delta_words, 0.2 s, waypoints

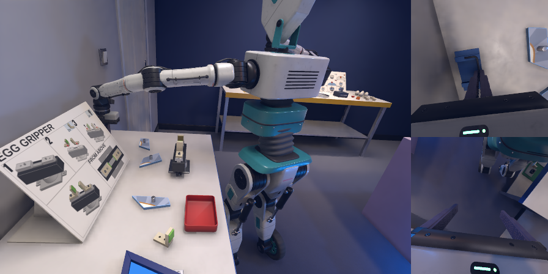R 372 209 1243, 0 100 0, -91 0 -42, 128. L -448 497 880, 0 100 0, 100 0 7, 5. Base. Camera 517, 3 43 90, 100 -8 0

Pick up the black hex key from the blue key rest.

R right 0 L away 1 tipaway 0 close 5 B500500500
